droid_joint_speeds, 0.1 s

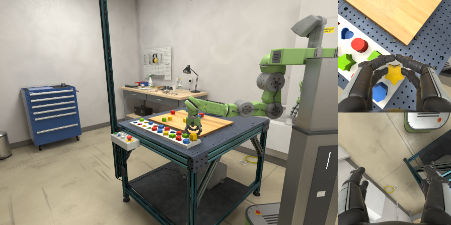R joints 24 -20 96 39 115 154 1, 451 -364 89, 0 0 -100, 0 100 0, 126, tips 18 -74 147, 18 74 147, -18 74 147, -18 -74 147. L joints 88 -8 91 21 85 -141 47, 213 612 71, 47 -15 -87, -30 -95 0, 0, tips 18 10 143, 18 -6 141, -18 -20 146, -18 21 146. Torso joints 643. Base. Camera -969 904 523, 96 -11 -25, -11 -99 -1

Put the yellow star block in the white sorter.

[0.00, 0.00, 0.00, 0.00, 0.00, 0.00, 0.00, 0.00, 0.000, 0.000, 0.000, 0.000, 0.000, 0.000, 0.000, 0.000, 0.000, 0.000, 0.000, 0.000, 0.00, 0.02, -0.09, 0.04, -0.05, 0.06, -0.06, 1.00, 0.000, 0.000, 0.000, 0.000, 0.000, 0.000, 0.000, 0.000, 0.000, 0.000, 0.000, 0.000, 0.000, 0.000, 0.000, 0.00]
